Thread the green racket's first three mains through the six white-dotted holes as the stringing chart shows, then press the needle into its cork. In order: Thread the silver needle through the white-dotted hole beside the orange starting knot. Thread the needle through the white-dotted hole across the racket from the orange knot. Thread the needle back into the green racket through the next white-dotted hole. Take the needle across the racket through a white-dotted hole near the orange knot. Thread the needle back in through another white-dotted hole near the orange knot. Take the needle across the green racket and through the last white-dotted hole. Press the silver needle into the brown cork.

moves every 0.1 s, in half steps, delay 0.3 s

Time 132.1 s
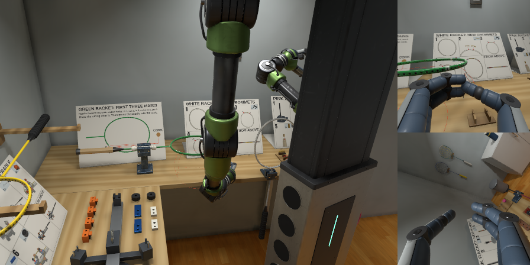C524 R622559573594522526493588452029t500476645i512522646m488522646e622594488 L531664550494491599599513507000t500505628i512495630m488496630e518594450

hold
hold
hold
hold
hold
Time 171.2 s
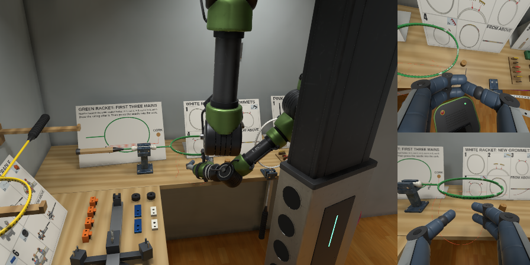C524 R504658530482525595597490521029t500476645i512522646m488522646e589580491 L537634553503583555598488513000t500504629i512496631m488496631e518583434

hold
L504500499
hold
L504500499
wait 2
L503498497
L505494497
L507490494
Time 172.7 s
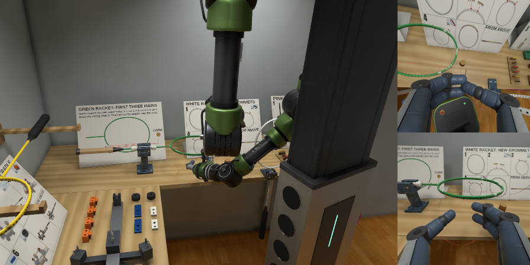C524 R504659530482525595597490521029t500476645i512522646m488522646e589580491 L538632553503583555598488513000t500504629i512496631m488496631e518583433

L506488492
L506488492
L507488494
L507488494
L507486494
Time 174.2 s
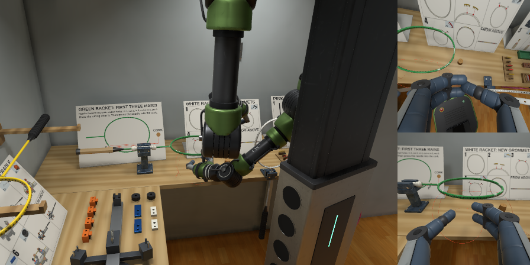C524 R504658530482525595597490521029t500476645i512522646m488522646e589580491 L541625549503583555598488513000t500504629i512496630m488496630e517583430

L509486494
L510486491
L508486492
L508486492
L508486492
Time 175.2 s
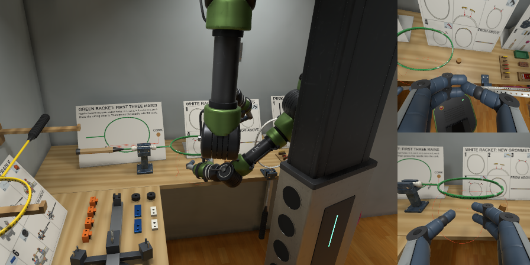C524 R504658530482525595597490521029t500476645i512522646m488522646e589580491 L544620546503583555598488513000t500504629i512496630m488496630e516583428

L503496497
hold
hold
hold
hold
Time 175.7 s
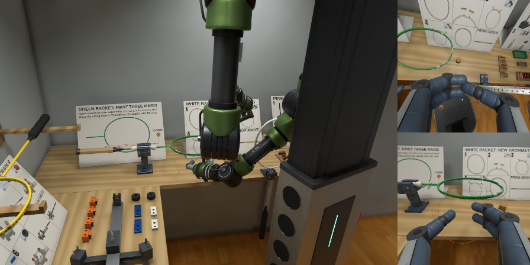C524 R504658530482525595597490521029t500476645i512522646m488522646e589580491 L544618546503583555598488513000t500504629i512496630m488496630e516583427

hold
hold
hold
hold
hold
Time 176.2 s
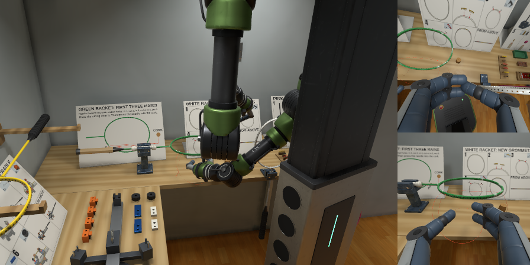C524 R504658530482525595597490521029t500476645i512522646m488522646e589580491 L544618546503583555598488513000t500504629i512496630m488496630e516583427

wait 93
R526508497505494497500
R557518496513488493500 Lt500500499i500500499m500501499
R598530495522480488500 Lt500505500i500495500m500496500
R629536495527474485500 Lt500510500i500491500m500491500
R652536498530468482500 Lt500510501i500491500m500491500
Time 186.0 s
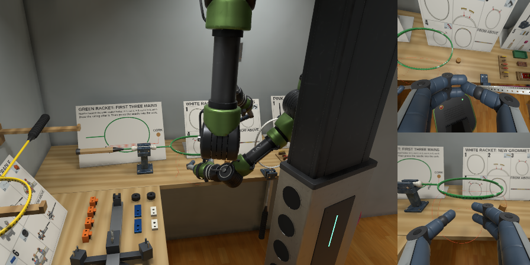C524 R505659530482524595597489522029t500476645i512522646m488522646e590580491 L544618546503583555598488513000t500504629i512496630m488496630e516583427

R661534498532466479500 L504502499502502499500
R661528499532464479500 L511524495500508500500
R657522499532462479500 L519550487498518501500
R657514499530460480500 L536588472497528497500
R652508496530460480500 L549612458497536495500
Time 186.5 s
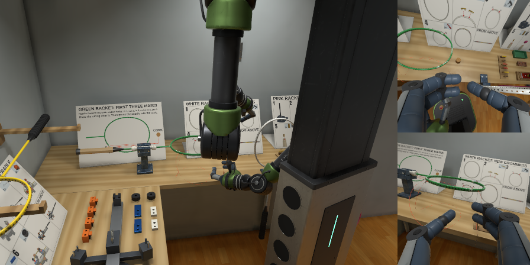C524 R530666529466510593589473536029t500476645i512522646m488522646e609584495 L545618546503583555598488513010t500515629i512487630m488487630e516583427

R629502495525466485500 L548610454498532492500
R600498497520474489500 L539592461498526494500
R572498500513482493500 L528572466500520494500
R548498502509488494500e492490579 L522562472500516494500
Re481494561 L520558472500516494500
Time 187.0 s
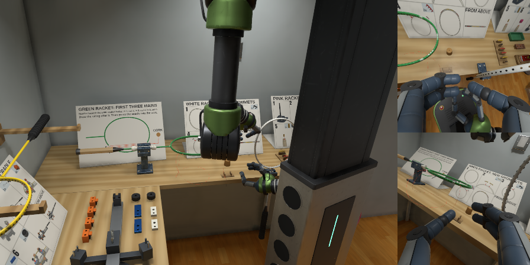C524 R559668528444499583574454549029t500476645i512522646m488522646e633582503 L552635540515584552599486495012t500515630i512486630m488486630e516582426

L513544480
R502500499502500499500 L509528487499508496500
hold
hold
L501500496500500500500
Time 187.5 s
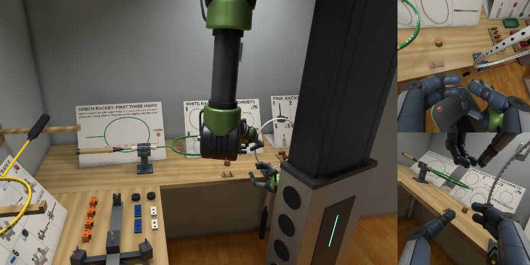C524 R566668528438497578569449552029t500476645i512522646m488522646e635580515 L557647535523583551597482484012t500515630i512486630m488486630e516582426

L499498498
hold
hold
L514502492507506494500
L531504486513514486500
L552506478526522475500
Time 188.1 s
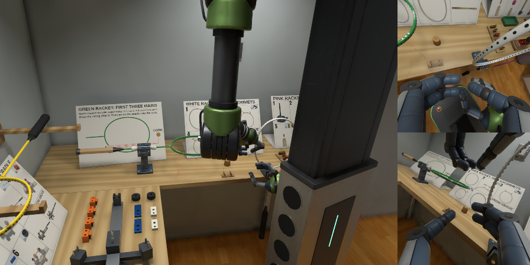C524 R566668528438496579569449552029t500476645i512522646m488522646e634580515 L557648535524583550597482484012t500515630i512486630m488486630e516582427

L566504475540528465500
L564498475553522457500
L550490479561514455500
L527482485565500456500
L504478491566486460500
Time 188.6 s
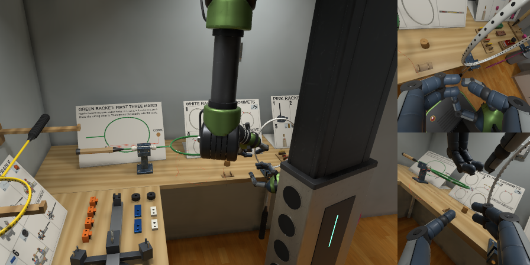C524 R566668528438496579569449552029t500476645i512522646m488522646e634580515 L564649533538574556592474472012t500515630i512486630m488486630e516582426

L473484507565470471500
L444494525561456482500
L418512536555444496500
L401530540548438508500
L388546531539434521500
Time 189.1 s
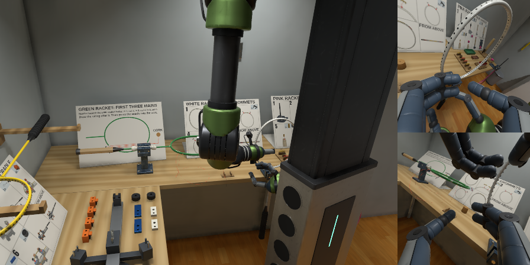C524 R566668528438496579569449552029t500476645i512522646m488522646e634580515 L570645531553533578584465458012t500515630i512486630m488486630e515582425

L382554522530432529500
L393552509523438533500
L414544504514448531500
L444530498508466525500
L470516497504480514500
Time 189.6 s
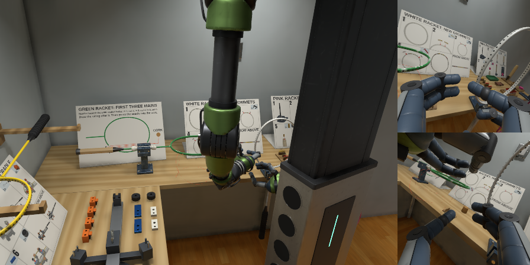C524 R566668528438497579569449552029t500476645i512522646m488522646e634580515 L553648537521507597595477481012t500515630i512486630m488486630e516583432

hold
L496502499
hold
hold
hold
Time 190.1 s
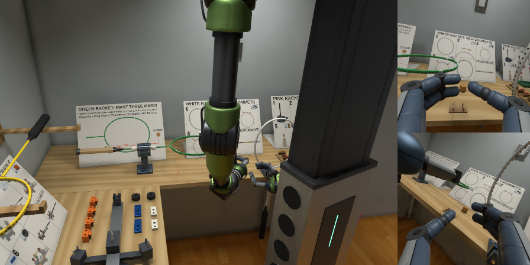C524 R566668528438497579569449552029t500476645i512522646m488522646e634580515 L539655538493500600600493506012t500515630i512486630m488486630e517584437

R500504500e502504501 L500504500e499506496
R500514500e502514501 L500514500e499516496
R500528500e502530501 L499528498e499530496
R499544498e500544500 L499544498e499544498
R499558498e495556495 L499558498e502554506
R499572498e486564485 L500572500e505560519
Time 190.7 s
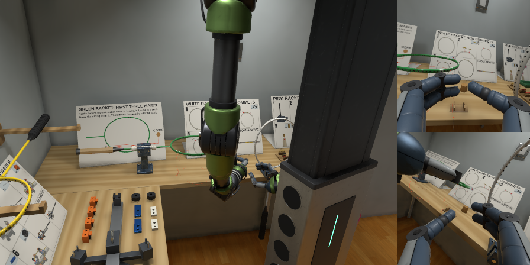C524 R566669528438496579569449552029t500476645i512522646m488522646e634581515 L539656538492500600600494508012t500515630i512486630m488486630e517584437

R500570500e489564488 L500570500e504560514
R500564500e494562493 L499566498e502560506
R500560500e500560500 L501560498e499560498
R499562498e498560499 L501560498e501560502
R499562498e498560499 L501562498e501560502
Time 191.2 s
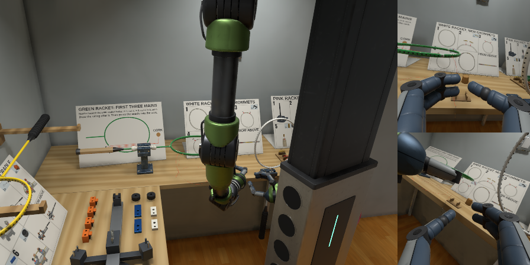C524 R566681528438496579569449552029t500476645i512522646m488522646e632591514 L539668538492500600600494507012t500515630i512486630m488486630e517594439

R499560498e498560501 L499560498e500560500
R499558498e502558501 L500558500e499560498
R500558500e501558502 L500558500e499560498
R500558500e502558499 L500558500e499560498
R500558500e500560500 L499558498e499560498
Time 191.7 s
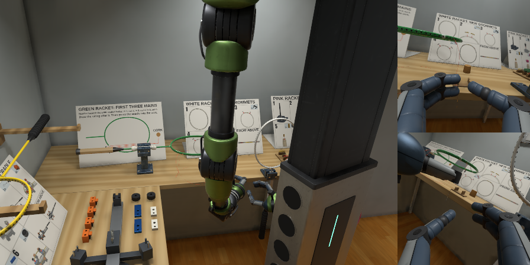C524 R566693528438496579569449552029t500476645i512522646m488522646e632603513 L539680537492500600600494507012t500515630i512486630m488486630e517606439

R499558498e500558500 L499558498e499558498
R499556498e503556503 L499556498e498558494
R499546498e514554513 L499546498e495558483
R500534500e517542516 L500534500e494546479
hold
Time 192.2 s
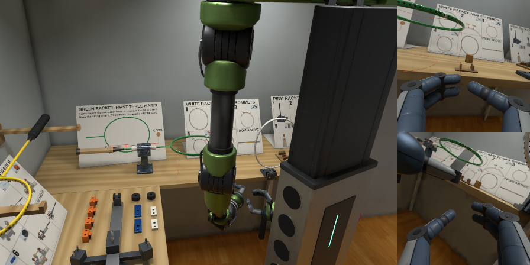C524 R566704528438496579569449552029t500476645i512522646m488522646e632615513 L539692538492500600600494507012t500515630i512486630m488486630e517618439

hold
R499502498
hold
hold
hold
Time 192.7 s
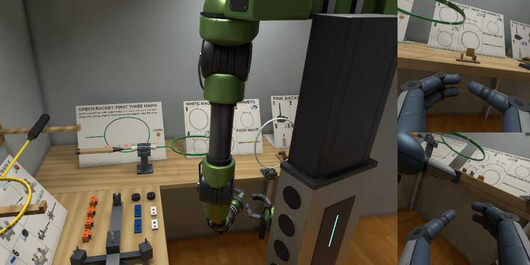C524 R566710528438496579569449552029t500476645i512522646m488522646e635622515 L539697538492499600600494507012t500515630i512486630m488486630e517626436

L500500500
L499500504
L498500509
L497500513502498499500
L497498513
L497498513
L497498513502498501500
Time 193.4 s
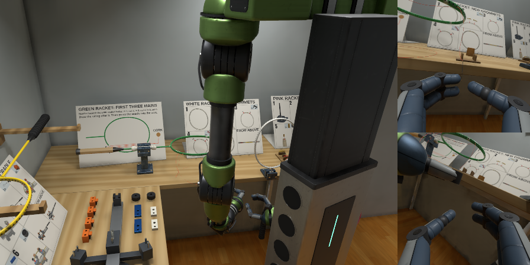C524 R566710528438496579569449552029t500476645i512522646m488522646e634622515 L539697539493500600600494507012t500515630i512486630m488486630e517626437

L498500515
L497500513
L497500513
L498498509
L499498511
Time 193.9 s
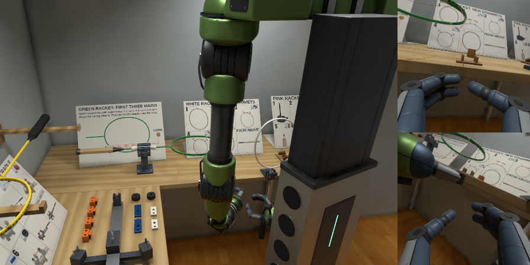C524 R566710528438496579569449552029t500476645i512522646m488522646e634622515 L538697542491498600599494509012t500515630i512486630m488486630e518626440

L500498508
L500498506
L501498504
L499498504
hold
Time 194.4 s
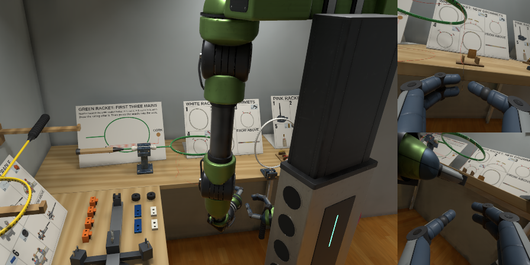C524 R566710528438496579569449552029t500476645i512522646m488522646e634622515 L538697544491498600599494509012t500515630i512486630m488486630e518626443

L501500502
L501500502
L501500502
L501500502
L501500502
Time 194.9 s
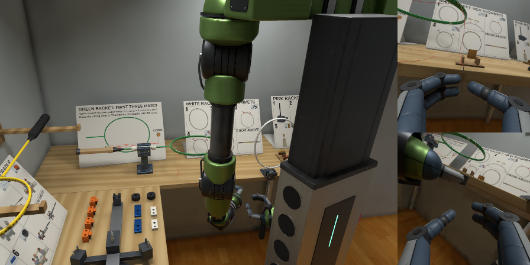C524 R566710528438496579569449552029t500476645i512522646m488522646e634622515 L538697545491498600599494509012t500515630i512486630m488486630e518626443

L501500502
hold
L499500502
hold
L499498502
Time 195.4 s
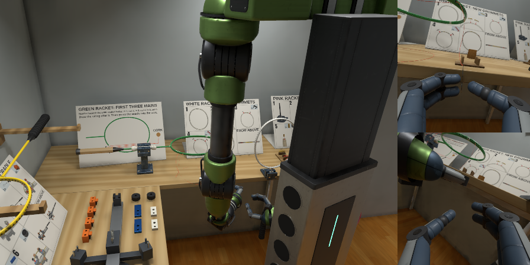C524 R566710528438496579569449552029t500476645i512522646m488522646e634622515 L538697545491498600599494509012t500515630i512486630m488486630e518626444

Li500499501
hold
L499500498
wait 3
L500498500i500499501
hold
Li500499502
hold
L498496499
hold
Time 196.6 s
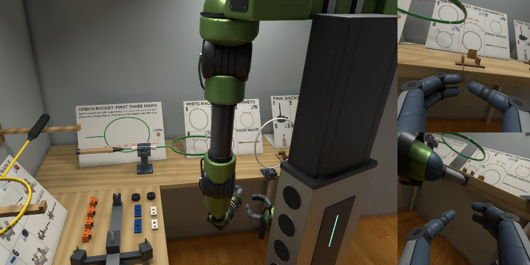C524 R566710528438496579569449552029t500476645i512522646m488522646e634622515 L538697546491498600599494509012t500515629i512486630m488486630e518626444

Li500498501
hold
L500498500
hold
hold
Lt500498500i500501501m500502500
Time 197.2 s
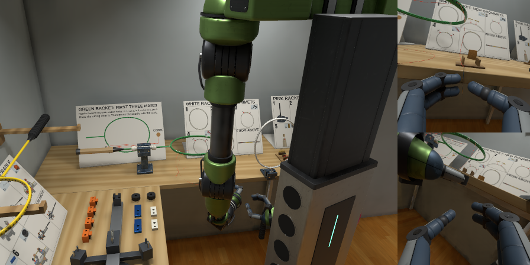C524 R566710528438496579569449552029t500476645i512522646m488522646e634622515 L538697545491498600599494509011t500515629i512487631m488486630e518626444

Lt500495500i500505500m500505500
hold
Lt500495500i500505500m500505500
Lt500495500i500505500m500505500
Lt500495500i500505500m500505500
Lt500498499i500501499m500501499
Lt500496498i500503499m500503499
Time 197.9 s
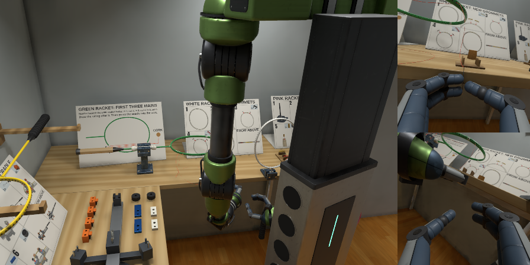C524 R566710528438496579569449552029t500476645i512522646m488522646e634622515 L538696545491498600599494509001t500509629i512492631m488492630e518626443

Li500503498m500503498
Lm500503499
hold
hold
hold
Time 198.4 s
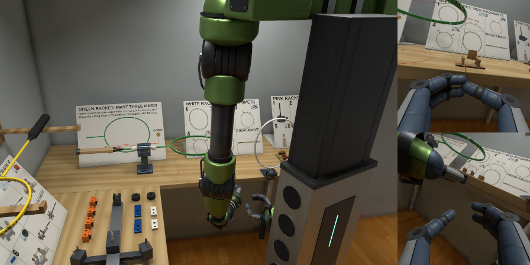C524 R566710528438496579569449552029t500476645i512522646m488522646e634622515 L538696546491498600599494509000t500505628i512496630m488496630e518626444

hold
hold
hold
L498500499
hold
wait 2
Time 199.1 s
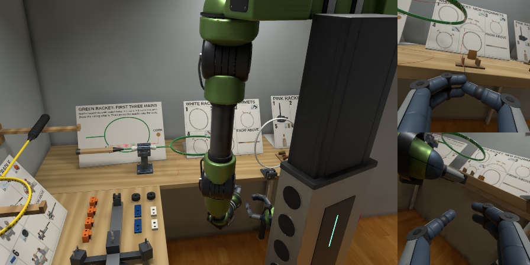C524 R566710528438496579569449552029t500476645i512522646m488522646e634622515 L538696546491498600599494509000t500505628i512496630m488496630e518626444

L499498496
hold
L498496494
L500494494
hold
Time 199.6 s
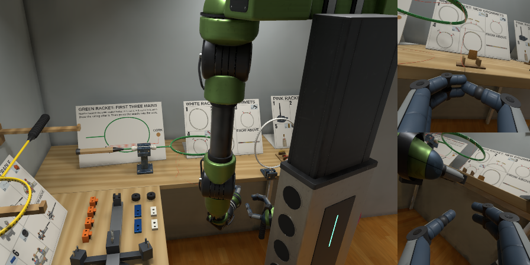C524 R566710528438496579569449552029t500476645i512522646m488522646e634622515 L537696545491498600599494509000t500505628i512496630m488496630e518626444

L500496494
L501496496
hold
hold
L499498498
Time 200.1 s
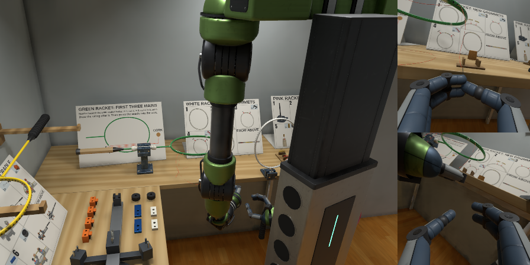C524 R566710528438496579569449552029t500476645i512522646m488522646e634622515 L537696545491498600599494509000t500505628i512496630m488496630e518626442

hold
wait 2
L499496496
L501492496
L501490496
L501490498
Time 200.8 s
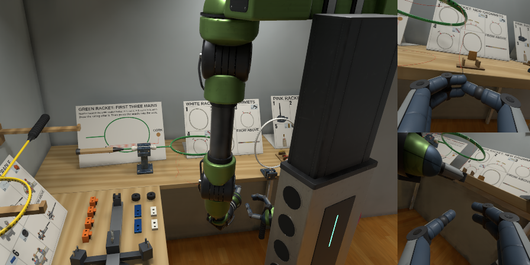C524 R566710528438496579569449552029t500476645i512522646m488522646e634622515 L537696544491498600599494509000t500505628i512496630m488496630e518626441

L499488498
L499488498
L499484496
L498484494
L498482494
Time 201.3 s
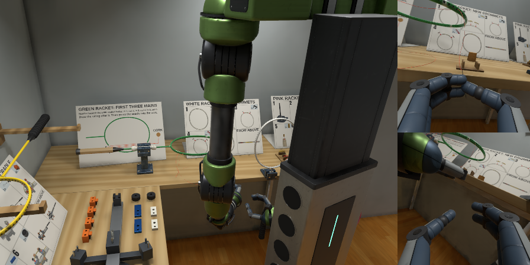C524 R566710528438496579569449552029t500476645i512522646m488522646e634622515 L537694544491498600599494509000t500505628i512496630m488496630e517626439

L498482494
L499482496
L497480497
L498480499
L497480497
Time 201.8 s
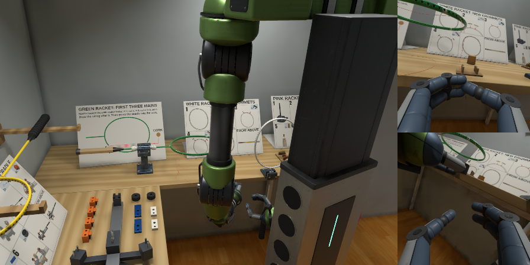C524 R566710528438496579569449552029t500476645i512522646m488522646e634622515 L537691544491498600599494509000t500505628i512496630m488496630e517626434

L498480499
L498478499
L496478501
L494476502
L492478502
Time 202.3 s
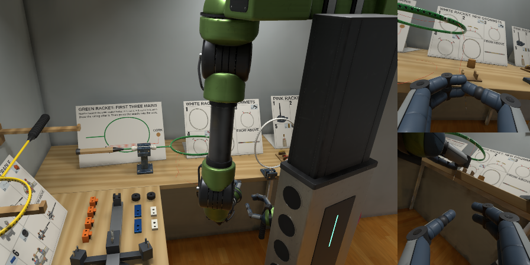C524 R566710528438496579569449552029t500476645i512522646m488522646e634622515 L537687543491498600599494509000t500505628i512496630m488496630e516625430

L492478502
L492478502
L492480502
L492478502
L491478504
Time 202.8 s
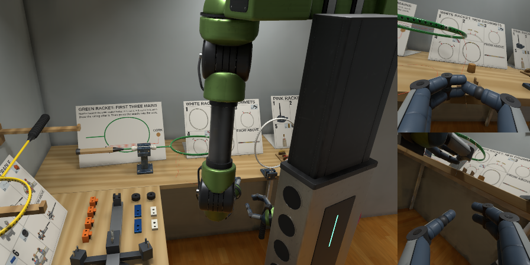C524 R566710528438496579569449552029t500476645i512522646m488522646e634622515 L536683544491498600599494509000t500505628i512496630m488496630e516625427

L491478504
L491480504
L495484503
L497486503
hold
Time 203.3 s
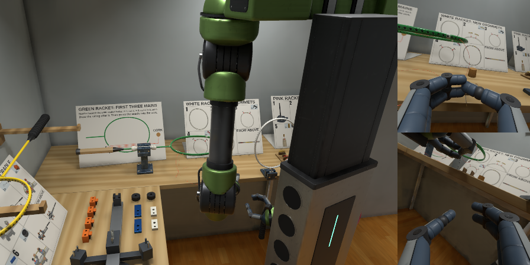C524 R566710528438496579569449552029t500476645i512522646m488522646e634622515 L534679544491498600599494509000t500505628i512496630m488496630e516624424

hold
hold
hold
hold
L496500501
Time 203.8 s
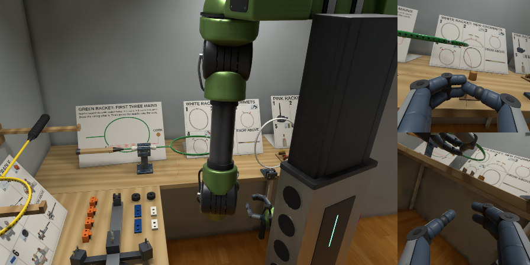C524 R566710528438496579569449552029t500476645i512522646m488522646e634622515 L533677545491498600599494509000t500505628i512496630m488496630e517624423

L493502504
L491502506
L489504507
L489504507
L489506507
L488504509
L490502509
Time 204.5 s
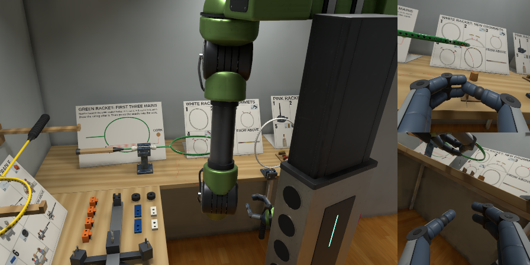C524 R566710528438496579569449552029t500476645i512522646m488522646e634622515 L532677546491498600599494509000t500505628i512496630m488496630e517624424

L488502509
L487502507
L486500508
L486500510
L486500510
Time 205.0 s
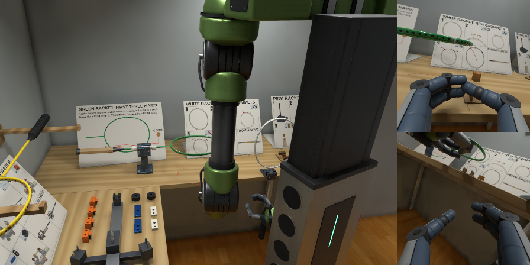C524 R566710528438496579569449552029t500476645i512522646m488522646e634622515 L530678548491498600599494509000t500505628i512496630m488496630e518625426

L490502509
L493504506
L497508503
L498510501
L500510500
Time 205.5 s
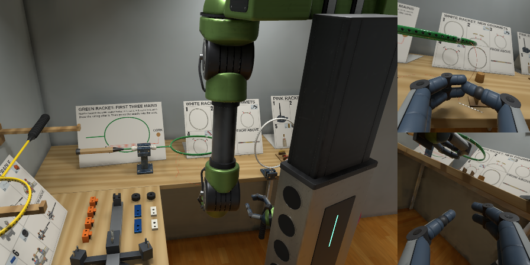C524 R566710528438496579569449552029t500476645i512522646m488522646e634622515 L527678550491498600599494509000t500505628i512496630m488496630e519625428

L500508500
hold
hold
L503502497
L505500495
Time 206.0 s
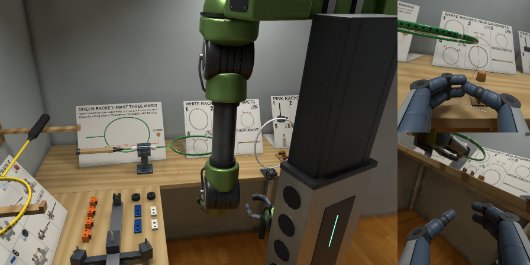C524 R566710528438496579569449552029t500476645i512522646m488522646e634622515 L527680550491498600599494509000t500505628i512496630m488496630e519625430

L509500496
L509498496
L509498496
L509498494
L511498493
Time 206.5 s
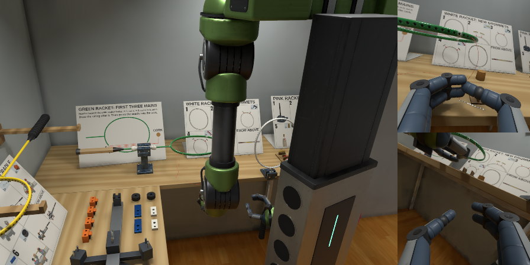C524 R566710528438496579569449552029t500476645i512522646m488522646e634622515 L527681550491498600599494509000t500505628i512496630m488496630e519625430

L511500493
L511500495
L509498496
L507498496
hold
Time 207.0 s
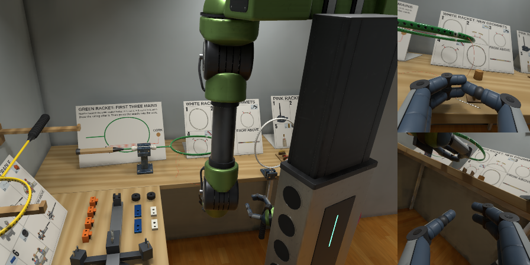C524 R566710528438496579569449552029t500476645i512522646m488522646e634622515 L529680549491498600599494509000t500505628i512496630m488496630e518625429

hold
hold
L496500493
L491500490t500503500i500497500m500497500
L486500485t500512501i500489501m500488501
L486500485t500516501i500488500m500488500
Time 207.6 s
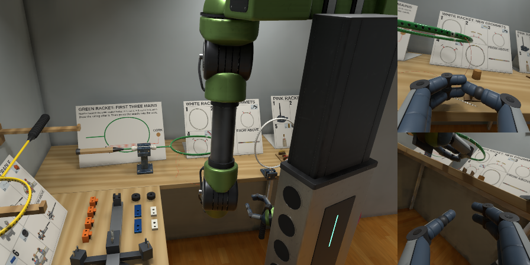C524 R566710528438496579569449552029t500476645i512522646m488522646e634622515 L531680549491498600599494509000t500505628i512496630m488496630e518625428

L485498483t500514501i500486501m500486501
L487498483
hold
Lm500498500
hold
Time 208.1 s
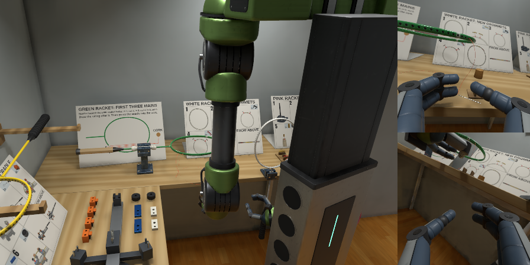C524 R566710528438496579569449552029t500476645i512522646m488522646e634622515 L528681547491498600599494509018t500519629i512484630m488484630e519625427

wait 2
R498478499498502509500
R493456498497504519500 L499500498
R489426499494506533500
R487406499495508543500
R490390503494510549500
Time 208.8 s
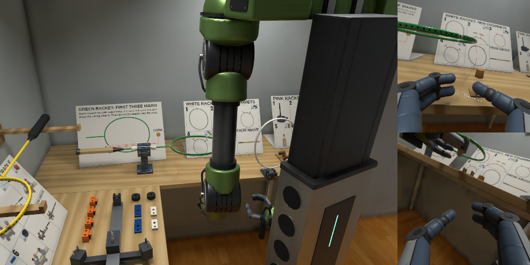C524 R566709528438496579569450552029t500476645i512522646m488522646e634622515 L527680545491498600599494509027t500523630i512479631m488479631e519624425

R494384502495510553500
R499380504497510552500
R503382505497510552500
R509392502499508546500
R512410499499506537500
